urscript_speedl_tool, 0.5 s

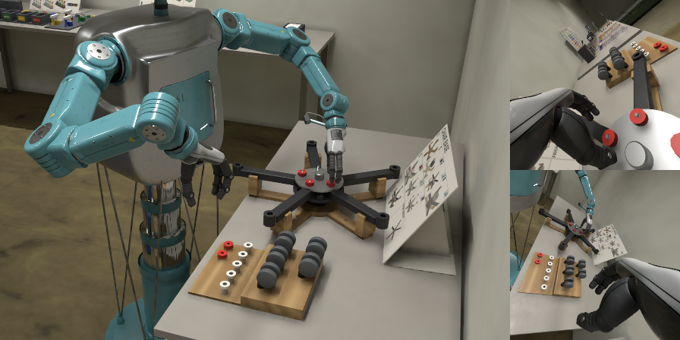R -88 572 1002, 0 100 0, 77 0 63, 46, tips 15 16 125, 23 77 125, 6 77 126. L 250 807 1552, 1 99 -12, -6 12 99, 64, tips 15 -7 124, 24 -85 125, 6 -85 125. Base. Camera 941, 1 46 89, 100 -2 0

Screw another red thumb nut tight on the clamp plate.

speedl(in_tool([0.000, 0.000, 0.000, 0.00, 0.00, 0.00]), a=5) # right
rq_move(133) # right
set_thumb([0.000, 0.000, 0.000]) # right
set_index([0.000, 0.000, 0.000]) # right
set_middle([0.000, 0.000, 0.000]) # right
speedl(in_tool([0.001, 0.009, 0.041, -0.21, 0.01, 0.00]), a=5) # left
rq_move(152) # left
set_thumb([0.000, -0.018, 0.000]) # left
set_index([0.000, 0.019, 0.000]) # left
set_middle([0.000, 0.018, 0.000]) # left
set_base([0.000, 0.000, 0.000])
